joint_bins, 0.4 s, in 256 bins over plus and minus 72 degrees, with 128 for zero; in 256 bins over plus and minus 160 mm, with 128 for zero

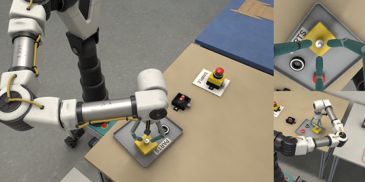R joints 66 51 -70 96 -105 92 43, 516 -219 935, 0 1 -100, -100 2 0, 34, tips 0 -24 199, 21 12 199, -20 12 199. Torso joints 430. Camera 714 -591 1677, -37 55 -75, 82 57 2

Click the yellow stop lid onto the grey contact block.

124 127 126 125 124 124 127 50 128 129 128 127 127 128 128 128 128 128
